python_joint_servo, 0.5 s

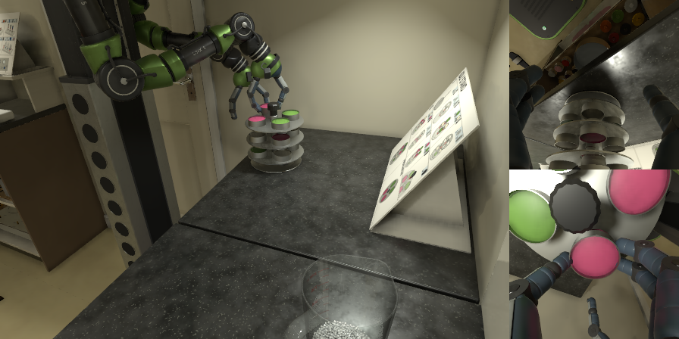R joints -57 3 104 -17 -71 -154, 356 152 1027, 0 0 -100, -85 -52 0, 44, tips 0 -31 145, 12 31 146, -12 30 146. L joints 9 -48 129 -18 -42 -129, 250 241 968, 18 -19 -97, 71 70 0, 109, tips 0 64 146, 12 -62 147, -12 -63 147. Torso joints 814. Base. Camera 771 -762 1353, -41 78 -48, 90 43 -7
right.servo_j([-1.001, 0.060, 1.815, -0.302, -1.242, -2.690])
right.gripper.move(0.044)
right.move_thumb(0.000, -0.031, 0.145)
right.move_index(0.012, 0.031, 0.146)
right.move_middle(-0.012, 0.030, 0.146)
left.servo_j([0.153, -0.834, 2.245, -0.323, -0.728, -2.256])
left.gripper.move(0.109)
left.move_thumb(0.000, 0.064, 0.146)
left.move_index(0.012, -0.062, 0.147)
left.move_middle(-0.012, -0.063, 0.147)
torso.move(0.814)
base.move(0.000, 0.000, 0.000)

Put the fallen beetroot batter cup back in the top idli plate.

right.servo_j([-0.999, 0.056, 1.782, -0.305, -1.206, -2.680])
right.gripper.move(0.030)
right.move_thumb(0.000, -0.025, 0.144)
right.move_index(0.012, 0.025, 0.145)
right.move_middle(-0.012, 0.025, 0.145)
left.move_thumb(0.000, 0.063, 0.146)
